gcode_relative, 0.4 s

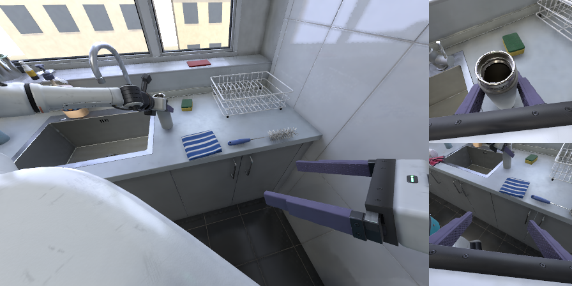R 349 -15 233, 14 76 -63, 93 -32 -18, 128. L 543 572 102, 67 33 -66, 43 -90 0, 61. Camera 140 42 500, 60 35 -72, 51 -86 0

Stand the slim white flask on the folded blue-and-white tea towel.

T2 G91 G1 X-1.9 Y-19.7 Z34.8 A0.0 B0.0 C0.0 S50.8
